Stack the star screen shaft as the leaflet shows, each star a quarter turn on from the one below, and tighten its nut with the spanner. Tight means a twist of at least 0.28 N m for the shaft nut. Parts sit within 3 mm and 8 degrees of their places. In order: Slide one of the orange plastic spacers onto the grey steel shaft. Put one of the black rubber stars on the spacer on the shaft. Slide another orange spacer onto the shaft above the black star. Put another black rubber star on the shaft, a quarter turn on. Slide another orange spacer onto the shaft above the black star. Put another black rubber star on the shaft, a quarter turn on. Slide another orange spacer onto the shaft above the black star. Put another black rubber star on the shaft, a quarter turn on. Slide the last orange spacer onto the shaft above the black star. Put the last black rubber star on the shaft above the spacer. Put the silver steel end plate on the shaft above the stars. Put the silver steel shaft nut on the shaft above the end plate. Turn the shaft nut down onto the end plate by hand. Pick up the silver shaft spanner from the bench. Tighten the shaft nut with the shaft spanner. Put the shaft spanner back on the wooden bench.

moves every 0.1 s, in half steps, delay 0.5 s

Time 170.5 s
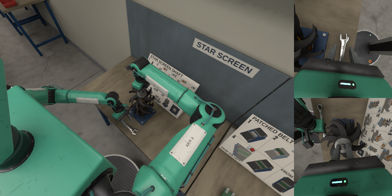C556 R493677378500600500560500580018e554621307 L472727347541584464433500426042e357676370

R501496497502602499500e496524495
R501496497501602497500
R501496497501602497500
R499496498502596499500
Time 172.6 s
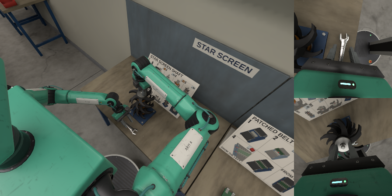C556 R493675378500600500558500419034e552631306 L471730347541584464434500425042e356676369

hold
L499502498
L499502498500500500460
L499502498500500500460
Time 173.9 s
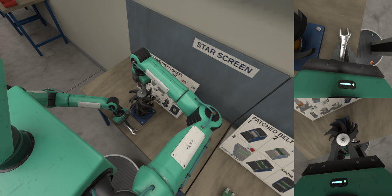C556 R493665378500600500558500419034e553625307 L471739347541584464434500425020e356679366

R593494442511488490500 L503402503502468499500
R594494442511488488500 L503402503500466500500e499502496
R593494442513488487500 L501404504500464500500
R594494442513488487500 L501402504500464500500
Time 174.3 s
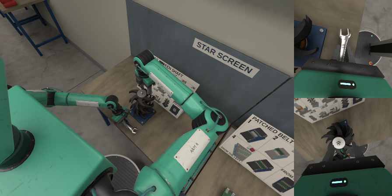C556 R501664374503600503560501420069e558624301 L471732347543584466438500422020e355678367

R593494442511490488500 L501404504500464500500
R593494444511490488500 L502404506500464500500
R594494442513488489500 L502404506500464500500
R593492442513488489500 L502406508500464500500
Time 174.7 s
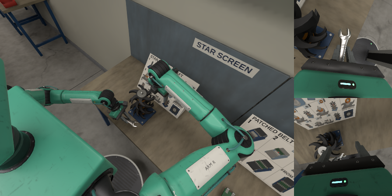C556 R521663362510599513567503426080e572622283 L472712348550584476457500410020e352676368

R593492442513488487500 L504410511500464500500
R591494443513488487500 L504416518500464500500
R591494445513490487500 L506426525501466502500e569486532
R591492445513490487500 L511450547501466502500e547470541
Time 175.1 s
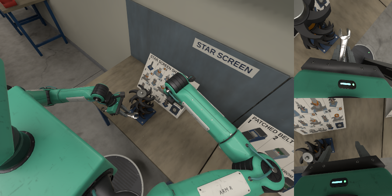C556 R541662351518596523573503432080e581620260 L472691349555583490483500402020e356677368

R591492445513488487500 L517476566500466500500e523462545
R584492447511488490500 L515504565500472500500e499466536
R575492452510490491500 L510518549502478499500e491482518
R556492465508494493500 L505520528502488499500
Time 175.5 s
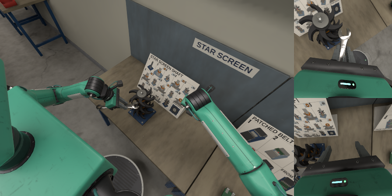C556 R561661339523591535580503440080e584617234 L473672352556583505509499400020e368678371

R534494476506496494500 L499520509500496500500
R517496488 L496514501
L496508499
hold
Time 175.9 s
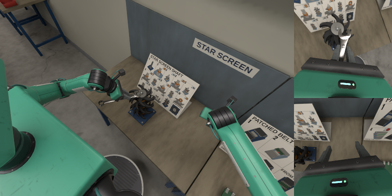C556 R581660328527585545585501447080e581612211 L476667364552583518533500406020e374672379

hold
L497498499
hold
hold
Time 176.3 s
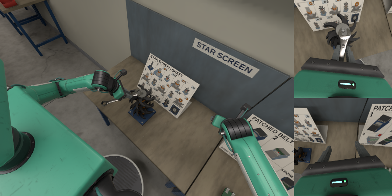C556 R591659322529582549586500450080e579610202 L477671367551583521538500408020e371672379

hold
hold
hold
R494498502
hold
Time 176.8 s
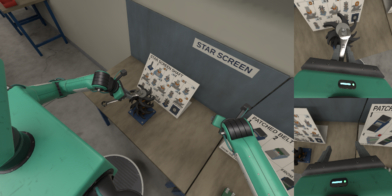C556 R591659322529582549586500450080e579610202 L477672367551583521538500407020e371672379

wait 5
L495508497
L492516496503502501500
L492520496
L496516499
L498512501
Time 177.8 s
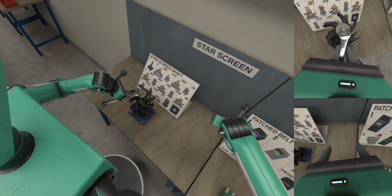C556 R590659323529582549586500450080e579610202 L477672367551583521538500407020e371672379

L501504504
L501500504
L501498504
hold
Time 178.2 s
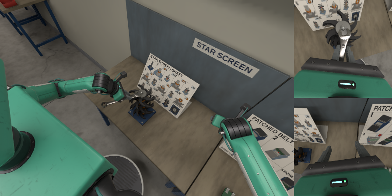C556 R590659322529582549586500450080e579610202 L477675367551583521537501407020e369672378

L502498499
L503498501
L503498503
L504498505500500500500
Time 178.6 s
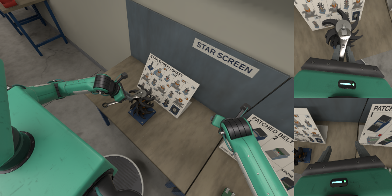C556 R590659322529582549586500450080e579610202 L477677368551583521537501407020e369673377

L506498504
hold
L506498504
hold
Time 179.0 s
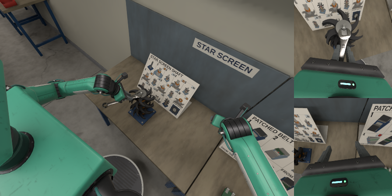C556 R590659322529582549586500450080e579610202 L477677368551583521537501407020e369673377

hold
L496498499
L490494495
L489484493
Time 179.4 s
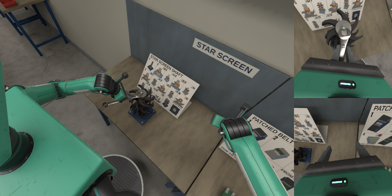C556 R590659322529582549586500450080e579610203 L478677368550584521537501407020e370673378

L492476494
L495474497
L498478501
L498486501
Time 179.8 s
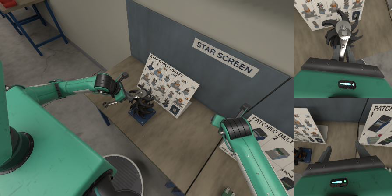C556 R590659322529582549586500450080e579610203 L478677368551584521537501407020e370673378

hold
hold
hold
hold
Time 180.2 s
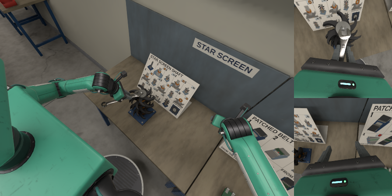C556 R590659322529582549586500450080e579610202 L477673367551583521537501407020e370672379

L499500496500496500500
L500504494500490500500
L501506489500486500500e515506495
L501506489500486500500e515500501
L501506489500486500500e516498505
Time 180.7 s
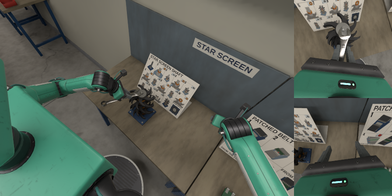C556 R590659323529582549586500450080e579610202 L477671367551583521537501407020e371671379

L501506489500486500500e516496505
L501510491500488500500e513496506
L500512494500490500500e507494508
L499510498e504490511
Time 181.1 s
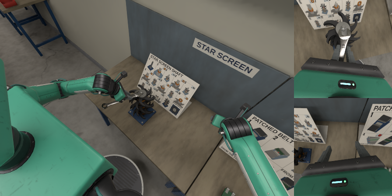C556 R590659322529582549586500450080e579610202 L477673366549583525544501410020e373673378

L501506504e500486513
L500504506e499488509
L499500504
L500496500
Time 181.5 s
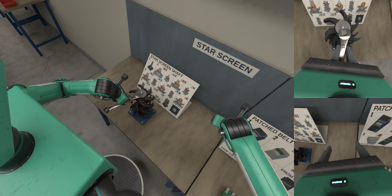C556 R590660322529582549586500450080e579610202 L478675364547583530552501415020e376672379

L502496499
L503498501
L499498503
L499498503
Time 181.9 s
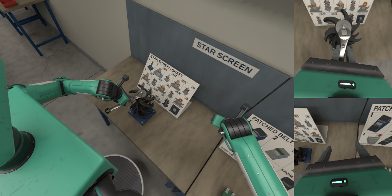C556 R590659323529582549586500450080e579610202 L479677365546583530554501416020e376670381

L501498502
hold
hold
hold
